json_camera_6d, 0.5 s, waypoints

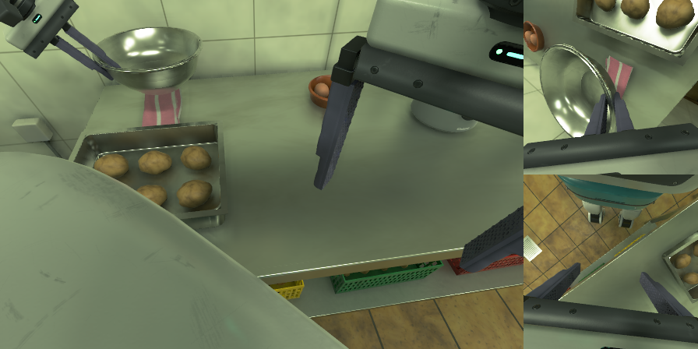R 121 32 235, 0 64 77, -80 -47 38, 128. L -349 -243 589, 40 30 87, -67 74 5, 15. Camera 455, 0 -64 -77
{"right": {"position": [0.121, 0.032, 0.235], "rotation": [-0.605, 0.613, -0.508, -0.797, -0.467, 0.384], "gripper": 0.128}, "left": {"position": [-0.349, -0.243, 0.589], "rotation": [0.623, 0.606, -0.495, -0.674, 0.737, 0.054], "gripper": 0.015}}

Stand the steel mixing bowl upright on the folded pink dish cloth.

{"right": {"position": [0.121, 0.033, 0.234], "rotation": [-0.605, 0.613, -0.508, -0.796, -0.468, 0.383], "gripper": 0.128}, "left": {"position": [-0.375, -0.216, 0.637], "rotation": [0.662, 0.584, -0.470, -0.645, 0.763, 0.039], "gripper": 0.000}}
